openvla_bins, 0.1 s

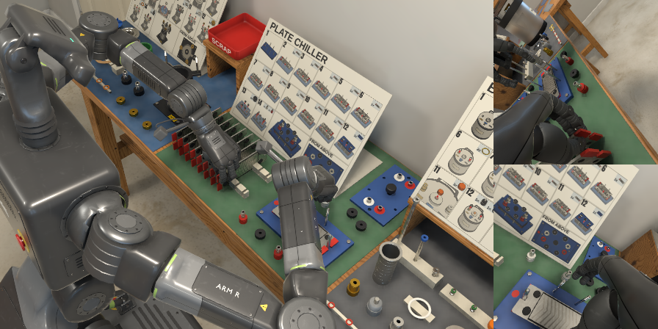R 136 78 1258, -11 59 80, 74 -49 46, 76, tips 15 1 124, 24 92 126, 6 92 126, -10 41 61, -22 40 56. L -62 28 1382, 10 60 80, -65 -56 51, 0, tips 15 -40 124, 24 -54 125, 6 -55 125, -10 -41 64, -21 -39 58. Base. Camera 1103, 0 -67 -75

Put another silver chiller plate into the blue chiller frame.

126 123 127 137 118 133 204 128 128 128 128 128 128 128 128 128 128 128 129 128 128 128 129 122 122 128 128 129 0 128 128 128 128 128 128 128 128 128 128 128 127 128 128 128 128 128 128
